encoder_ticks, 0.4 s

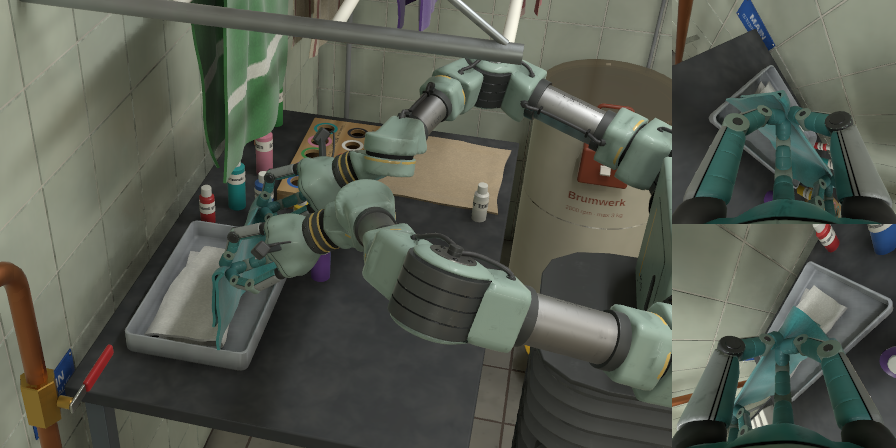R joints 104 24 -101 97 -159 84 61, 694 -89 169, 83 -1 -56, -56 0 -83, 0, tips 0 -10 144, 0 4 139, -9 3 143. L joints 113 21 -115 97 -150 73 72, 694 87 173, 82 0 -57, 57 -1 82, 1, tips 0 13 144, 6 -3 142, -4 -3 141. Torso joints 173. Base. Camera 314 1123 1027, 18 -80 -57, -97 -23 3
3227,2322,893,3154,238,3006,2743,0,0,-10,144,0,4,139,-9,3,143,3338,2290,734,3153,342,2876,2872,1,0,13,144,6,-3,142,-4,-3,141,173,0,0,2048

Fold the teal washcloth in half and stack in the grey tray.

3194,2313,847,3036,177,2853,2814,22,0,13,128,-19,-11,121,20,-11,119,3263,2229,737,3003,244,2808,2911,23,0,-12,128,-21,12,119,20,12,119,172,0,0,2048
